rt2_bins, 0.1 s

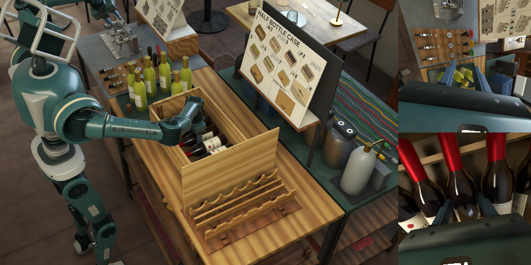R 530 -237 53, 0 0 -100, 12 99 0, 60. L 489 352 390, 52 11 -85, 80 -42 44, 40. Base. Camera -251 -1348 1483, 41 57 -72, 81 -59 0

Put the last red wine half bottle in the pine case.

0 127 128 133 128 128 128 87 128 128 128 128 128 128 162 128 128 128
